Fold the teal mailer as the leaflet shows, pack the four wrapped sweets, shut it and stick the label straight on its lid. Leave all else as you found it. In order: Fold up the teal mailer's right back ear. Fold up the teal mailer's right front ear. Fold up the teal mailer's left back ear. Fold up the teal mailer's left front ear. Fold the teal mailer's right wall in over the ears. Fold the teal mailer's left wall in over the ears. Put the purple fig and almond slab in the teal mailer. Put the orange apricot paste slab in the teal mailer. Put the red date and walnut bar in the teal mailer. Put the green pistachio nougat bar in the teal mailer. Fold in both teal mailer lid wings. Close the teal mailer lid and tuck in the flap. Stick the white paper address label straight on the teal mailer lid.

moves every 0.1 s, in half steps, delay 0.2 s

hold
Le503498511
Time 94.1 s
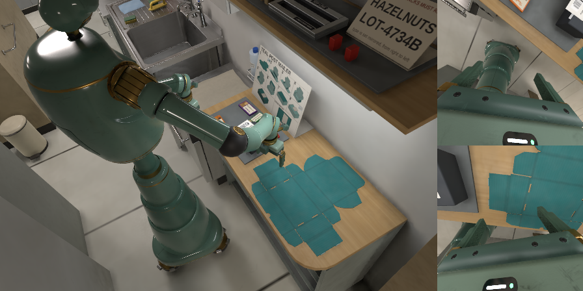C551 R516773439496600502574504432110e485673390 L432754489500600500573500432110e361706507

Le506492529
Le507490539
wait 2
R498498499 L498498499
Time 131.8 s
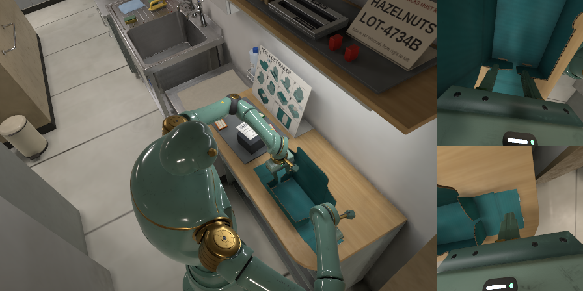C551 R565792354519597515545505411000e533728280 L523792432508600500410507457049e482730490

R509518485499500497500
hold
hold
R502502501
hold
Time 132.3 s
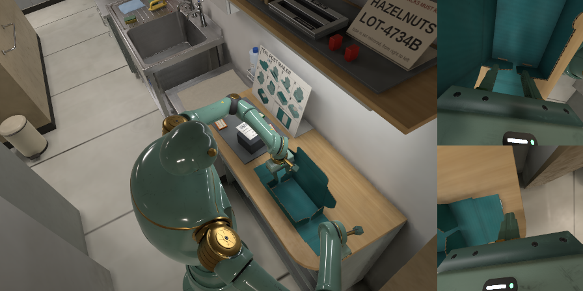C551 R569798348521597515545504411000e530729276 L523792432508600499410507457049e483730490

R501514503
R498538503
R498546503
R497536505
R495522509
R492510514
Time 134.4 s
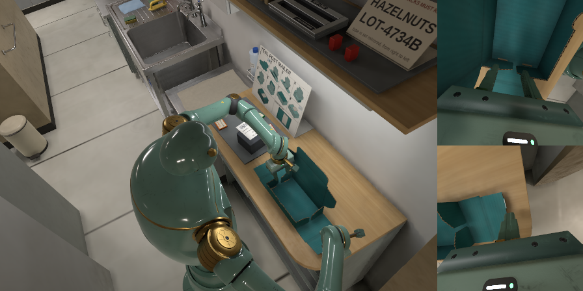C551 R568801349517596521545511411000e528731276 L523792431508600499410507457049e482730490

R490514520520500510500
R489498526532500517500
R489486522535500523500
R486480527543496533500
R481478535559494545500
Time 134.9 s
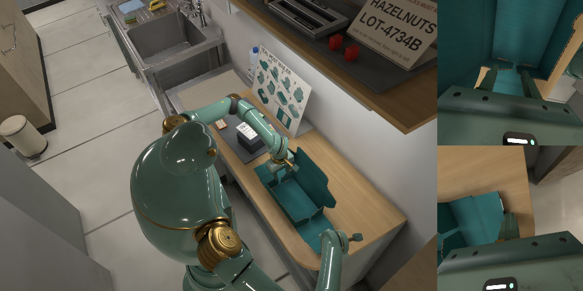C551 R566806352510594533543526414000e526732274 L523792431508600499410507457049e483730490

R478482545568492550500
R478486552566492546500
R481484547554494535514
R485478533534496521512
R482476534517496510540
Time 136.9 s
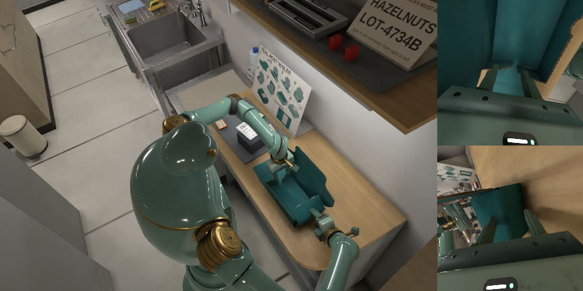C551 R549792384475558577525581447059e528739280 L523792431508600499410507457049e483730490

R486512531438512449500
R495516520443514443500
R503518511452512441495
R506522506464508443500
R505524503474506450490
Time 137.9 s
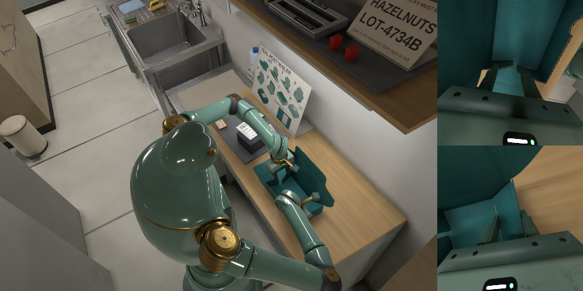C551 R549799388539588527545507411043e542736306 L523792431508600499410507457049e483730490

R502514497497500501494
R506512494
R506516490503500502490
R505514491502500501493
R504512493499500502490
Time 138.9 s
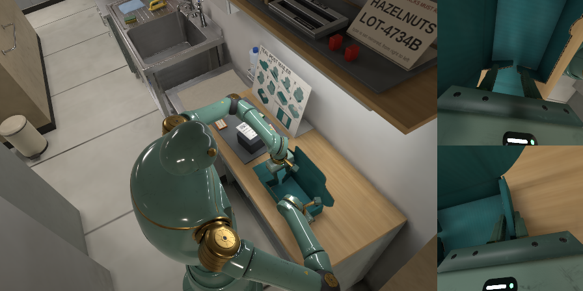C551 R551802385538588528546508412015e540737302 L523792431508600499410507457049e482730490

hold
hold
hold
R501508498501500503497
hold
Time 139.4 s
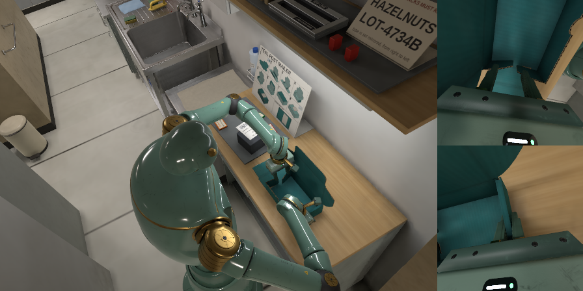C551 R551802384540588526546505411009e540737303 L523792431508600499410507457049e483730490

hold
R502512497504500493505
R504516498507500481500
R504524498511500478500
R504520500509500482496
R504516498504500489500
R501518494501500494488
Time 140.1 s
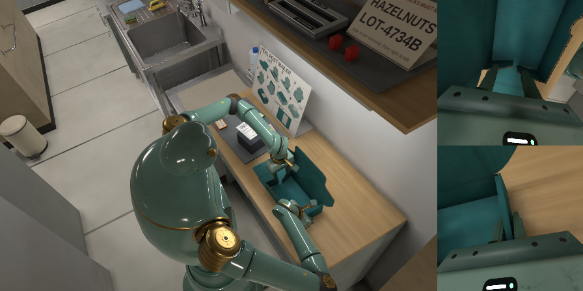C551 R552804385550581530546505411013e538742301 L523792431508600499410507457049e483730490

R501518494500502496500
hold
hold
R502516497
R502510497502502497514
R502504497502502497495
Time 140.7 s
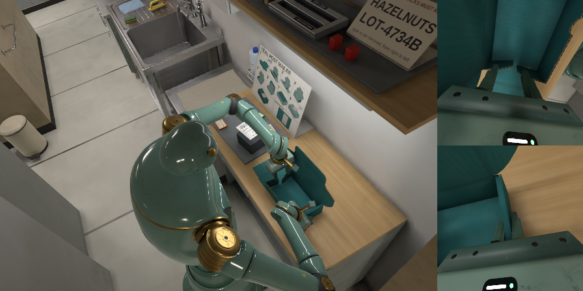C551 R552804385551580531547504412009e538742301 L523792431508600499410507457049e483730490

R502502497
R502502497502500497491
hold
L492516505500500504497
L480486521498500508500
R503502495 L470454535496492511491
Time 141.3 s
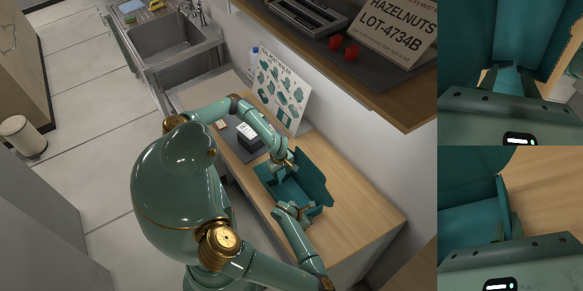C551 R552804384551581531546505412009e538742301 L523792431508600499410507458049e482730490

R510502483 L476456528492464502500
R517502468500500496500 L486484512488434493491
R520502458 L492502505488418486500
R523502458 L495506504487414483492e467514520
R523502458 L494506506487414483500
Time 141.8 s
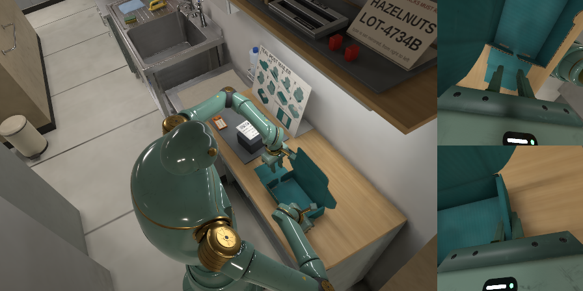C551 R554804380552580531546504411009e536740295 L518786435509599494428503431029e475725498

R522502459e492476463 L494508510489416484489
R522500459 L491522527493414489500
R519500460 L488540544496414495490
R511502474 L484550554498414499500
L483548555500418500500
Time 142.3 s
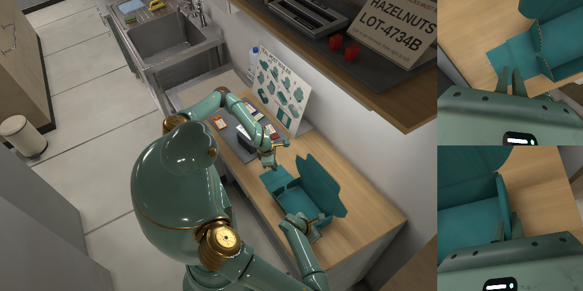C551 R560804370552579531546504412009e534735285 L519790436526597500498501400000e468729502

L490530536500448500500
L496510514
L499502502500498500500
L499500497
hold
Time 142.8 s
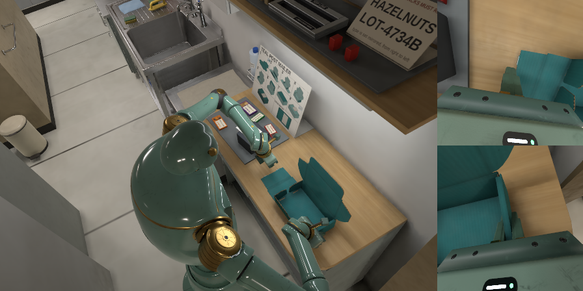C551 R560804368552580531546504412009e533734284 L518798445523597511543500410000e466731502

L500504500
L502524501
L503546499
L502544497
L503530495
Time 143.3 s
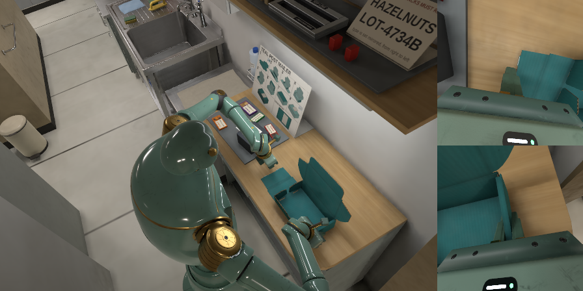C551 R560804368552580531546504412009e533734284 L519803445523597511543500410000e465734501

L506514490
L508504484
L508504484495500497500
L506500490490500494500
L505490491484500492500
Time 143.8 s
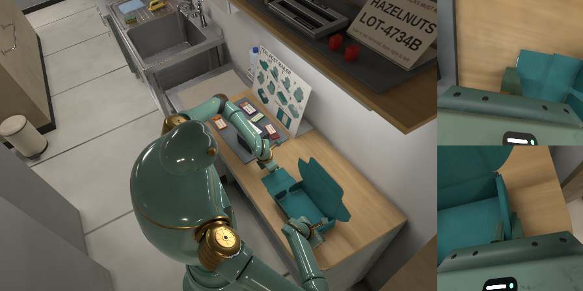C551 R560804368552579531546504412009e533734284 L520807443523597511543499410000e466736500

R502500501 L505476491482502491500
L505462487482502491500
L508454479482500491500
L512452468480500490500
L513456466482500494500
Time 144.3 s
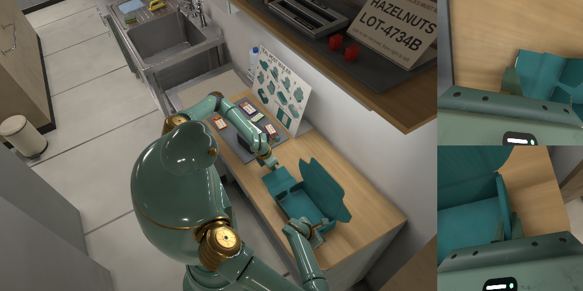C551 R561804367552580531546504411009e533734284 L521800440530595497542484411000e461734503

L498482496500500500500
L480510533518500506500
L477538542526500511500
L484552530525500513500
L493550512516500508500
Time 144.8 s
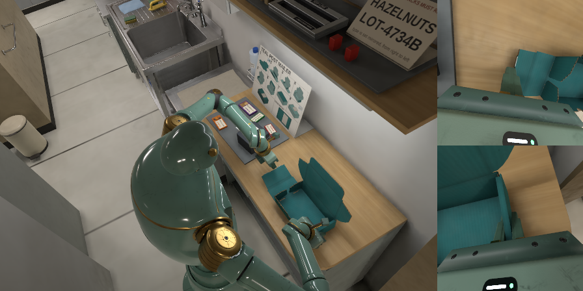C551 R561804368552579531547504412009e533734284 L520798442528596502543489410000e461733504

L500536500503500502500
L506518485487500495500
L512504477473500486500
L510490476464500486500
L512482477455502485500
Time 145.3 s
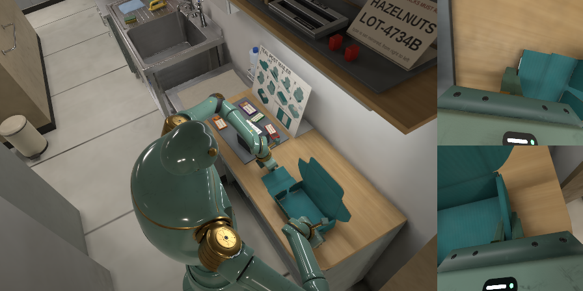C551 R561804368552579531546504412009e533734284 L520806442529596499543486411000e460737503

L512478468437506481500
L514480462421510476500
L517482452419510475500
L525484454431508475514
L523480462451504480512
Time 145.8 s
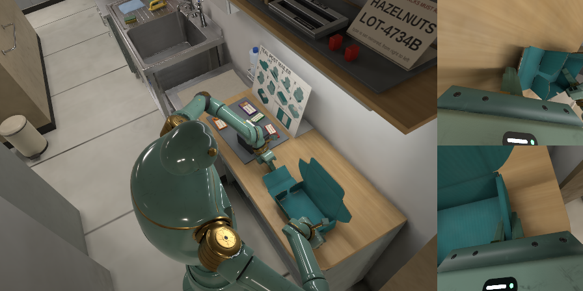C551 R561804367552580531546504411009e533734284 L523799433541575448532435431000e444737508

L517474468472502488540
L516476470485500494530
L517478464490500497540
L522480455495500497517
L522482452497502498500
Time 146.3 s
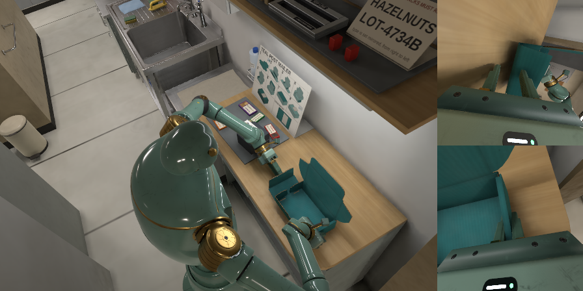C551 R561804367552580530546504411009e533734284 L527792425546554430523416450057e444742506

R498500503 L516490465
hold
L499502497
hold
L500502496
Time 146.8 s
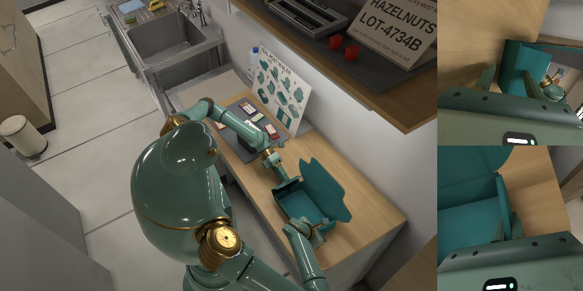C551 R561804367552580531546504411009e533734284 L531789418546553429522415452059e449743504

L512496477504498500500
L522492452510496503500
L524496444532496512500e565518465
L521502454555496521500e590512451
L520506467571490522500
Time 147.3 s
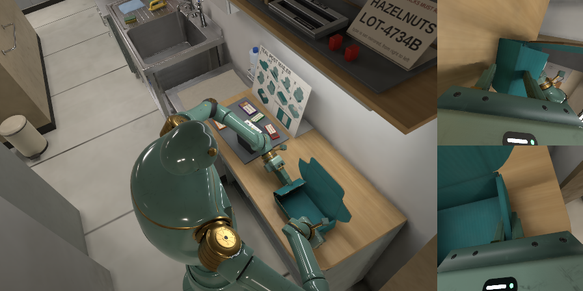C551 R561804367552580531547504412009e533734284 L534788410545561435525421444059e457745500

L518510474579486519500
L515514483582486512500
L509518496579488505495
L503522502569492497500
L502524501556494492492
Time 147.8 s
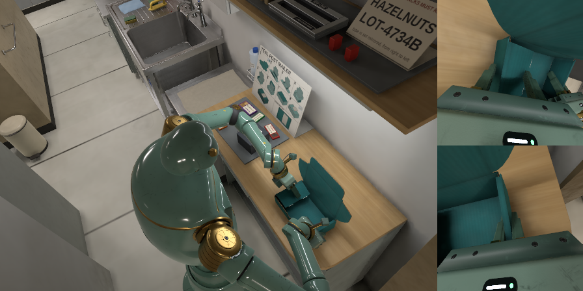C551 R561804367552580530546504411009e533734284 L539795405539592493541475412054e487740480

L500518500535498493500
L499512497513500498494
L497518501503500502500
L493528503502502504493
L493524503502502504500
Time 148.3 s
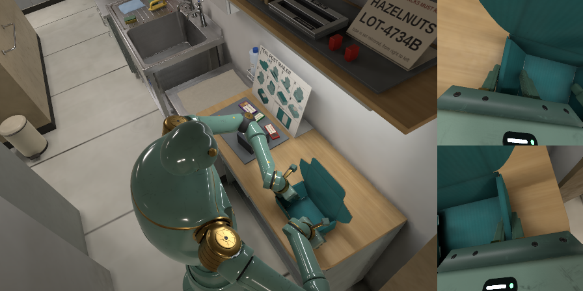C551 R561804367552580530546504411009e534734284 L539800407543588520544499410043e494739468

L497514501499502502493
L495514504
L494520506496500500490
L494518506496500500492
L495514504496500502490
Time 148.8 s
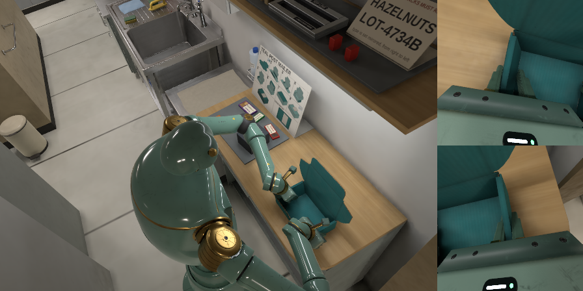C551 R561804366552580530546503411009e533734284 L539804408543588521543500410025e493740469

L494508506498500503491
L494502510499500502490
L495502509501502503491
L497502505501502503491
L498502499499500502494
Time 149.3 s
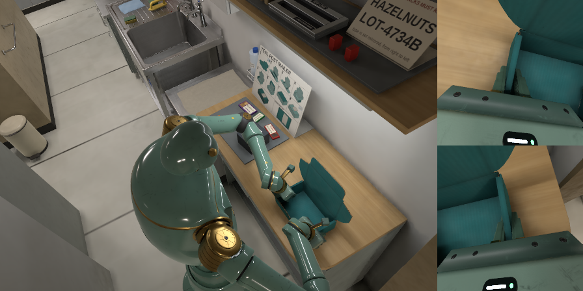C551 R561804367552580530546504411009e534734284 L538804410543588519543499410011e491741472

L499502497499500502500
hold
hold
L499502497497500501504
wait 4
L499506497505500491514
L500512500510500483500
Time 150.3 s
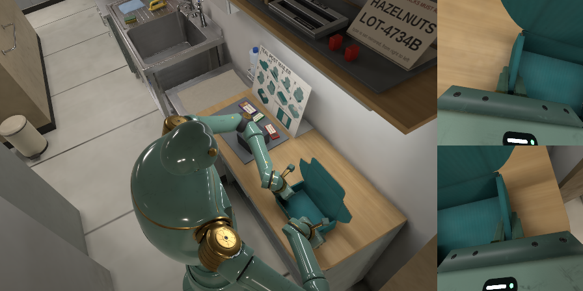C551 R561804367552580530546504411009e533734284 L537804410543588520543500410009e491740472

L501516503512500479488
L501514503509500482500
L498516503506500490500
L497518501505502496491
L497518501505502496492
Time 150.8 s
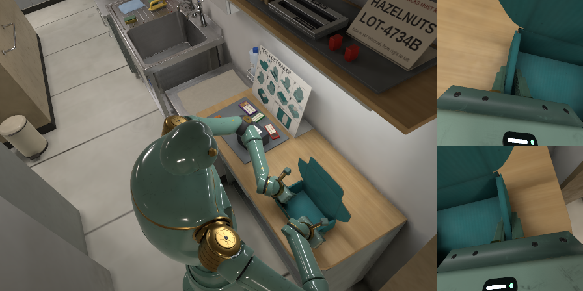C551 R561804368553579532546504412009e533734284 L539805411553581526543500410017e491743469

L498518499506502494495
hold
L498516499
L498510499e501502494
L498504499504502493515
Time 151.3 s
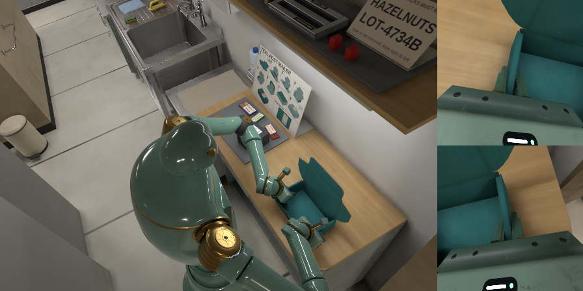C551 R560804367552579531546504411009e533734284 L538805411553581526543500410014e491743469

L499502497503502495510
hold
hold
L497498501502498501500
L497464501491498523500
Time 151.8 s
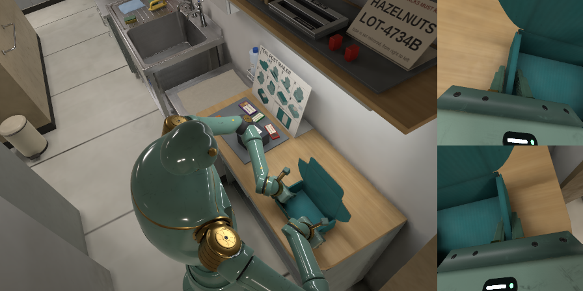C551 R560804367552579531547504412009e533734284 L539805411554580525543500409024e491742470

L497424505479500546500
L488402516474500555505
R499502502 L477406531476500551512
R489502519498502499500 L463434562483502536500
R477502542 L453466591489504522511
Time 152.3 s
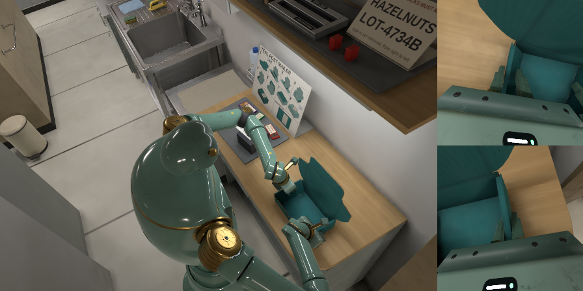C551 R560804368552579531546505412009e533734285 L535789412527595513543500410036e493729478

R468502558501504498500 L446484610494504515500
R466500561 L445486616495504513510
R468500558e512530561 L443486611496504511500
R469500556501502498500e510526562 L443484608496502511510
R468500553501504498500e505528561 L440484611496502514500
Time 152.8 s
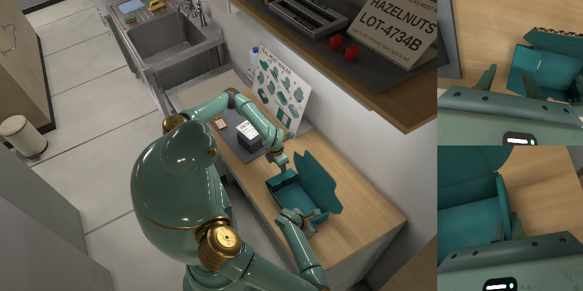C551 R554804379553580530544504411009e537741298 L522781437511599504540500408057e473724500

R466500552e501528561 L441486614496506514507
R465500554501502498500 L447490613496512511500
R467500555501502498500 L456490613498522508500
R467502555500504500500 L467496618500538504500
R469502551 L476504618501552503503
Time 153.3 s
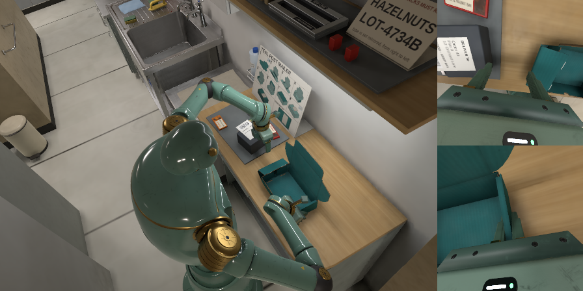C551 R546804393554579529542504410009e537749314 L508778466501600500534500406074e447719512

R479502534e494512538 L481506621502560501500
R492500514501500498515 L481504621502562501500
L482502620500560500500
R501494498501500503500 L484502621500560500503
R502460497490502524500 L483502622503560499500
